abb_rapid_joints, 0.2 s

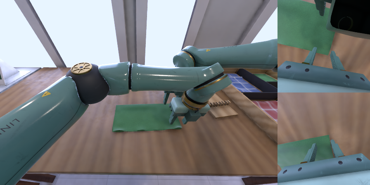R joints 134 32 -119 96 -91 85 28, 572 -159 36, -5 6 -100, 4 -100 -6, 46. L joints 117 -19 -92 72 -122 111 -123, 464 -163 36, 5 6 -100, 4 -100 -6, 46. Torso joints 128. Base. Head 0 42. Camera 256 0 382, 74 0 -67, 0 -100 0
T_ROB_R: MoveAbsJ [133.9,32.2,-119.1,96.2,-91.3,85.2,27.8], vmax, fine, tool0;
T_ROB_R: g_MoveTo 46.3;
T_ROB_L: MoveAbsJ [116.7,-18.9,-92.4,72.0,-121.7,111.0,-123.1], vmax, fine, tool0;
T_ROB_L: g_MoveTo 46.3;
Set_torso [127.7];
Set_base [0.0,0.0,0.0];
Set_head [0.0,42.0];

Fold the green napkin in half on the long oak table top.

T_ROB_R: MoveAbsJ [132.1,32.3,-119.5,96.3,-92.3,83.5,28.3], vmax, fine, tool0;
T_ROB_L: MoveAbsJ [114.8,-19.6,-93.6,70.9,-122.4,109.5,-121.9], vmax, fine, tool0;
Set_base [0.0,-0.1,0.0];
Set_head [0.1,42.0];
